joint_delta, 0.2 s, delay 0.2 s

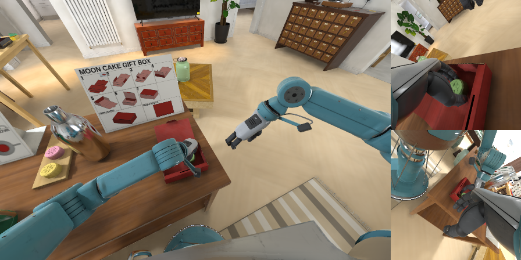R joints 62 64 -52 121 95 -76 -52, 411 -229 882, 15 -12 -98, -16 98 -14, 52, tips 16 14 124, 21 80 125, 4 81 125. L joints 50 15 -69 112 17 -83 46, 435 -38 781, 0 0 -100, -86 51 0, 43, tips 15 -16 124, 21 -72 125, 4 -75 125. Torso joints 236. Base. Camera 173 -13 1285, 63 -11 -77, -17 -99 0

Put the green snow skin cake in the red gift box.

R500500500500500500500501t500500501i500501500m500500500 L500500500500501500500523t500512500i500484500m500487500 B500500500
